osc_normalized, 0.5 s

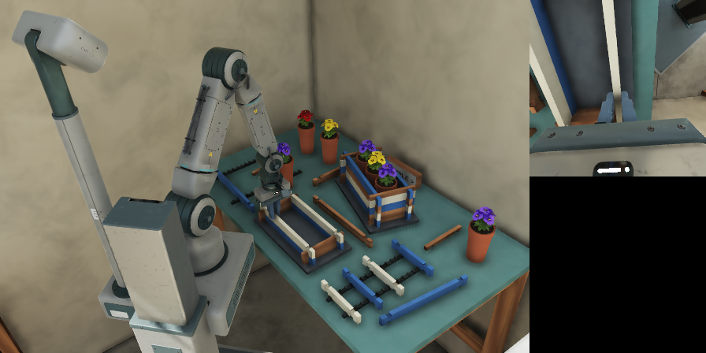R 363 -142 857, 1 2 -100, -72 70 0, 11. Base. Camera -830 -495 1913, 77 24 -59, 24 -97 -9

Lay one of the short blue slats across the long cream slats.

[0.000, 0.000, 0.000, -0.004, 0.002, 0.000, 0.56, 0.000, 0.000, 0.000]
